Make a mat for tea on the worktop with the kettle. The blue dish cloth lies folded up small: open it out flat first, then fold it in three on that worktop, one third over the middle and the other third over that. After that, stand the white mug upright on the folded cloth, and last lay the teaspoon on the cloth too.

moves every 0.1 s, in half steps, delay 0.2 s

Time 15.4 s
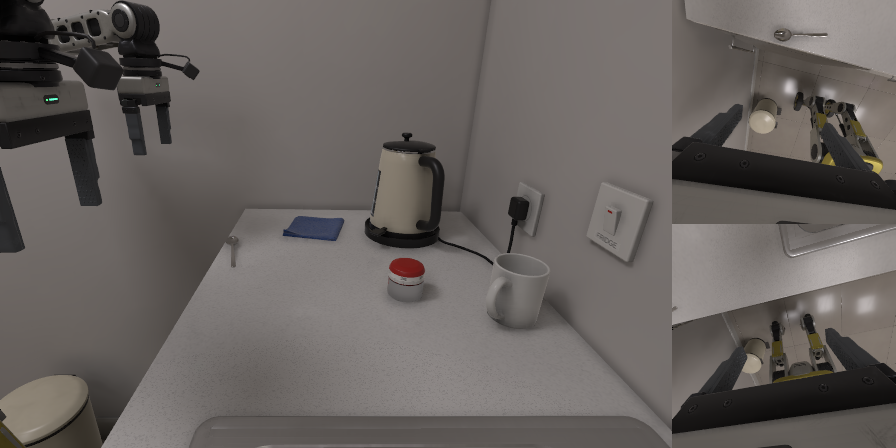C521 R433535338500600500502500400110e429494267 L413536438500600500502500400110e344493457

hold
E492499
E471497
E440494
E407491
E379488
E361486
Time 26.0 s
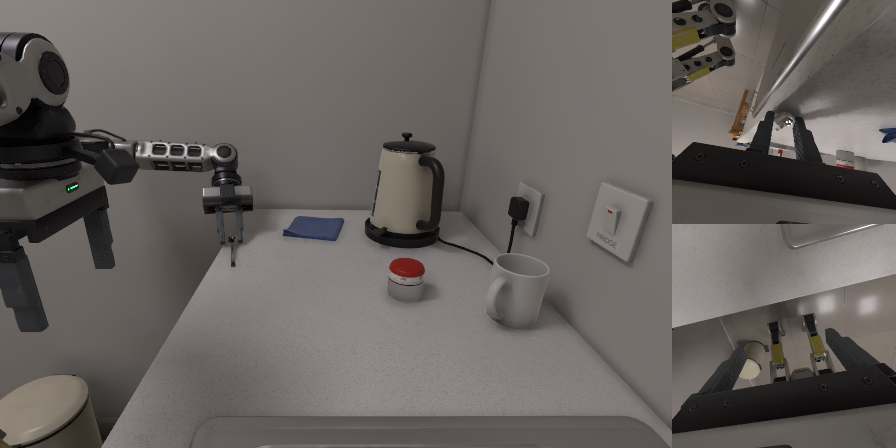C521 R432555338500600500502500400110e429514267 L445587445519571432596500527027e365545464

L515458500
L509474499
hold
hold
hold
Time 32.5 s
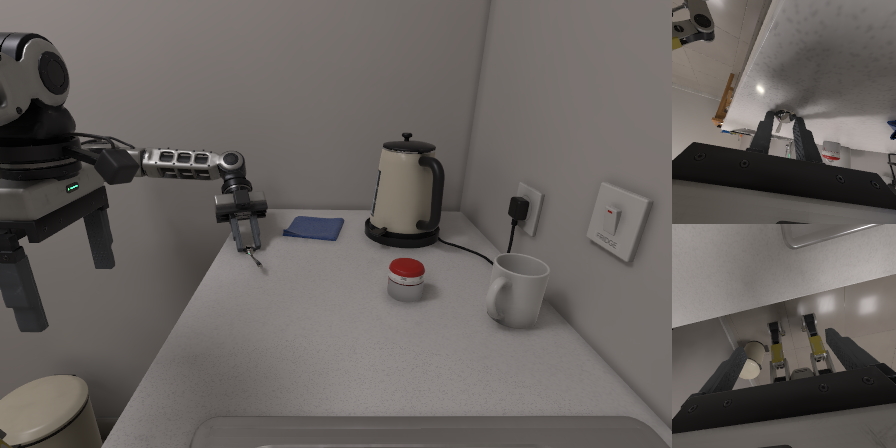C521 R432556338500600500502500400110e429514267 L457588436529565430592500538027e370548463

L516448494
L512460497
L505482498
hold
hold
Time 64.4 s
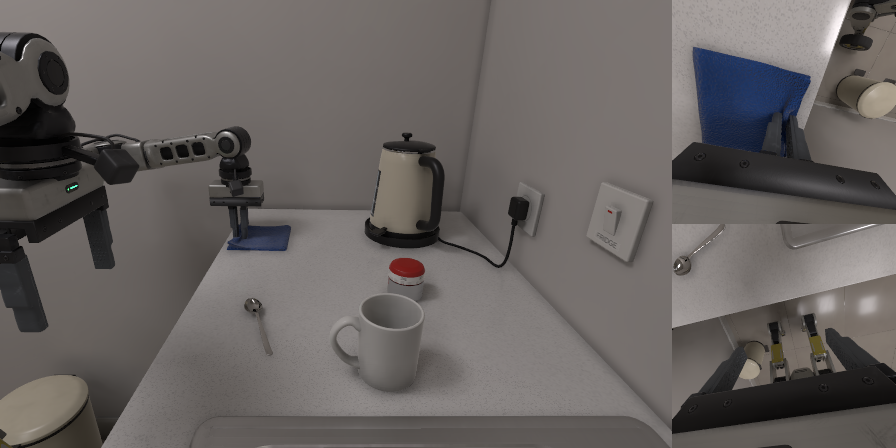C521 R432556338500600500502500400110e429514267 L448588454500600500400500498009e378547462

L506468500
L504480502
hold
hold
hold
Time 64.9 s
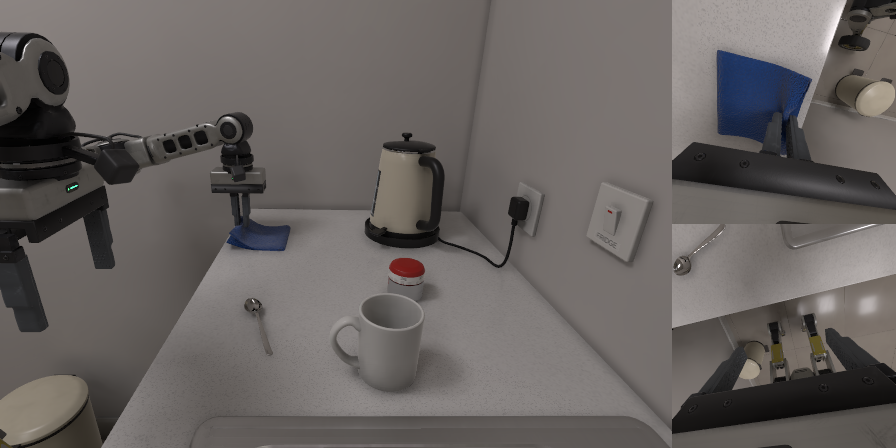C521 R432555338500600500502500400110e429514267 L449582454500600500400500498009e380547461

L494514500
L489526500
L487530499
L489528500500500500508
L494518500
L497506501500500500517
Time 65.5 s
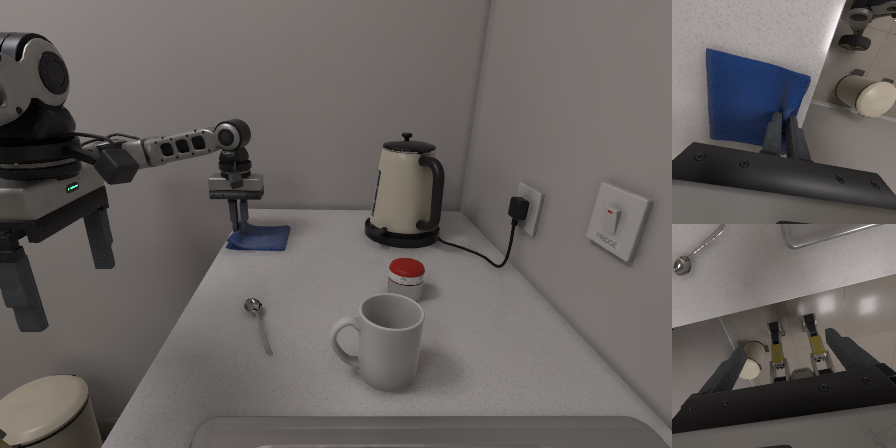C521 R432555338500600500502500400110e429514267 L447587454500600501400500499013e377547462

hold
L502496501
L504482500
L507472499
L504478500
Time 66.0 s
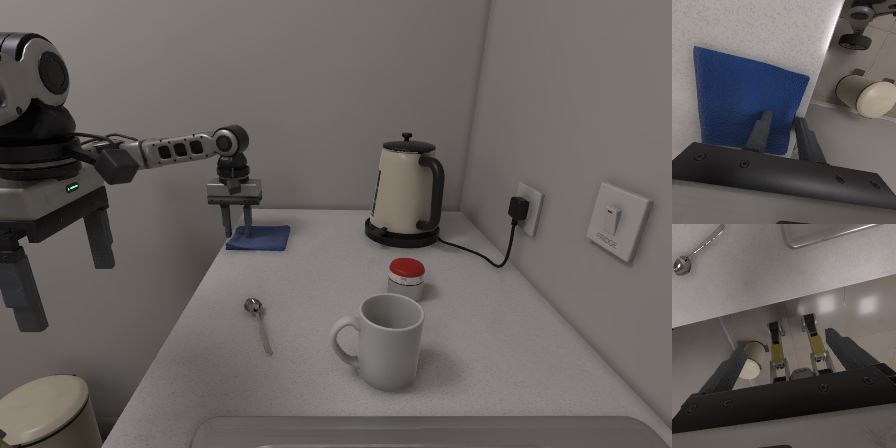C521 R432556338500600500502500400110e429514267 L447588454500600501400500499033e377547462

hold
hold
hold
L493508510
L489516521
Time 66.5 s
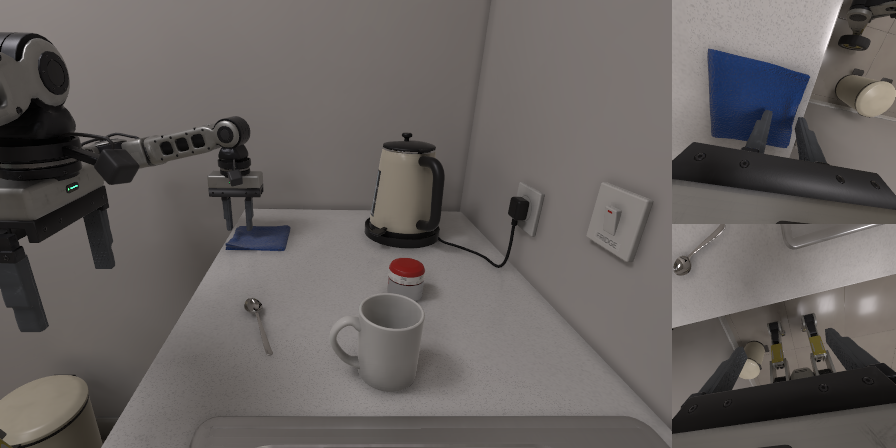C521 R432556338500600500502500400110e429514267 L448584454500600501400500499033e378547462

L490522518
L495522507
L498514499
hold
hold
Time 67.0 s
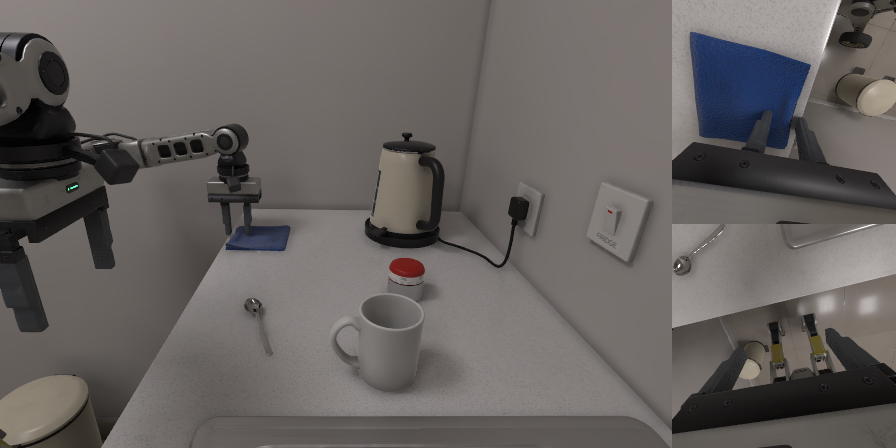C521 R432556338500600500502500400110e429514267 L446589457500600500400500499033e375547463

L500500500500500500492
hold
hold
hold
L500500500500500500491
hold
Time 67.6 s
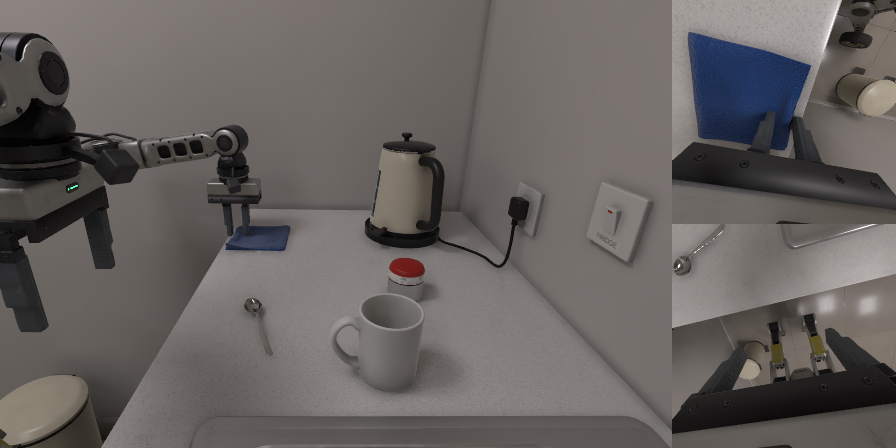C521 R432556338500600500502500400110e429514267 L446589457500600501400500499025e375547463

hold
hold
L500500500500500500492
hold
hold
hold
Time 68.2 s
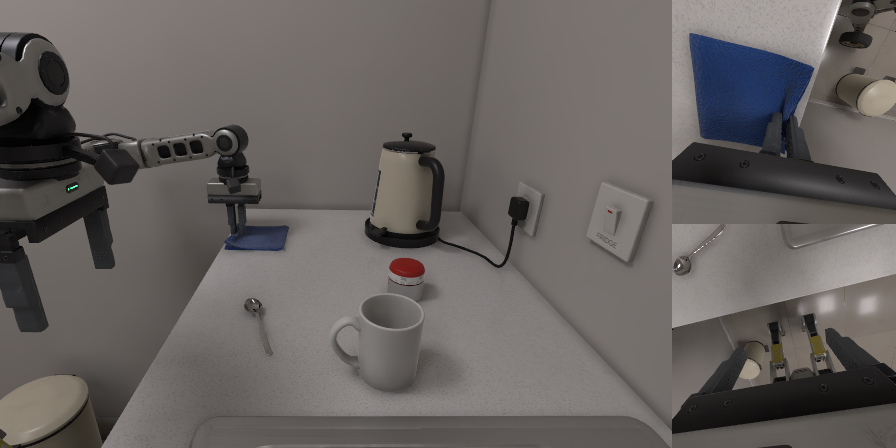C521 R432556338500600500502500400110e429514267 L446589457500600501400500499009e375547463

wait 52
L504486500
L506472500
L508466501
L506468500
L504480500
hold
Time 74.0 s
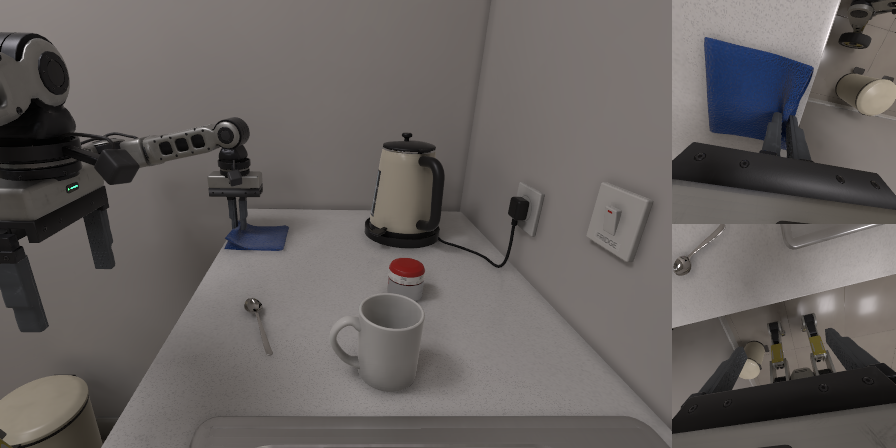C521 R432556338500600500502500400110e429514267 L447583457500600500400500498009e378547462

hold
hold
L494512500
L489522500
L487526499
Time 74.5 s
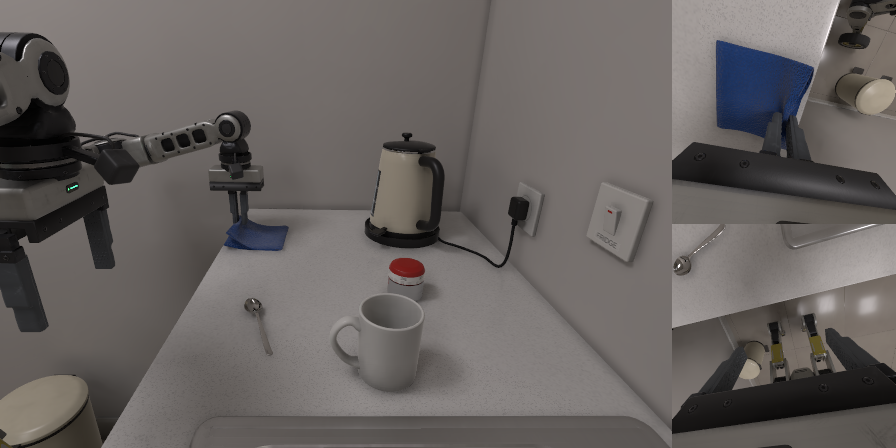C521 R433556338500600500502500400110e429514267 L447583457500600501400500498009e378547462

L489524500500500500508
L493516501
hold
L500500500
hold
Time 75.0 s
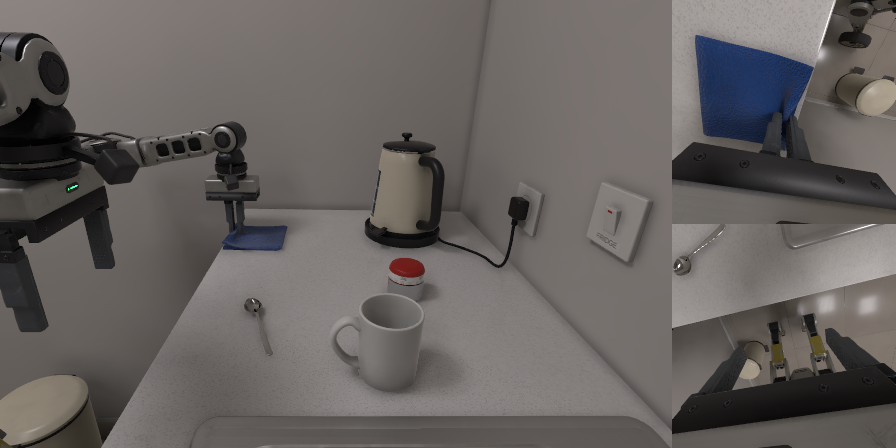C521 R432556338500600500502500400110e429514267 L445587457500600501400500499009e374547463

hold
L500500500500500500517
hold
L500496500
L500484500
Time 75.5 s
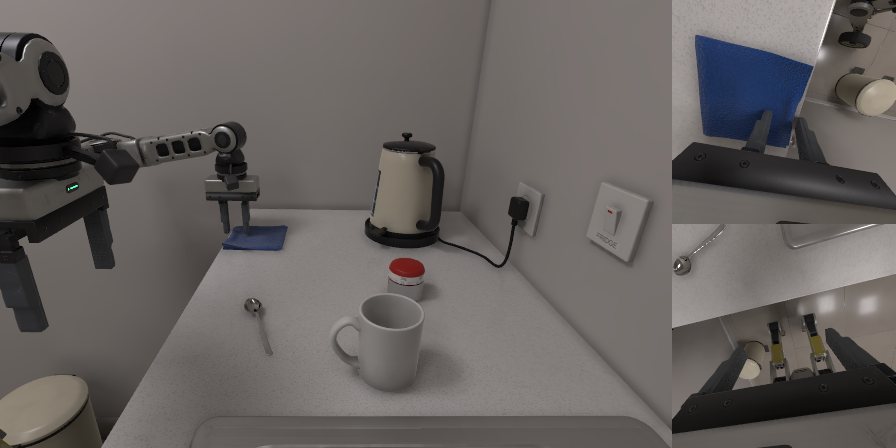C521 R432556338500600500502500400110e429514267 L445587457500600501400500499034e374547463

L500474500
L500480500
hold
hold
hold
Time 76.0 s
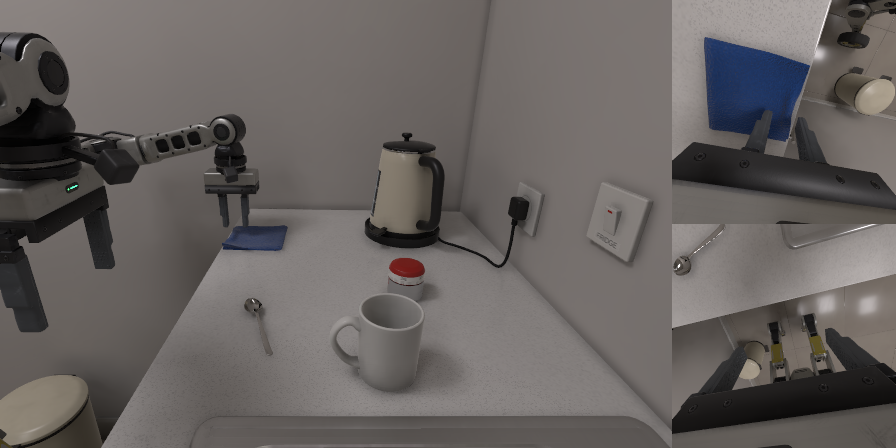C521 R432556338500600500502500400110e429514267 L445583457500600501400500499034e375546463

L501508492
L503516484
L502518486
L500516494
L501514498
L500512500
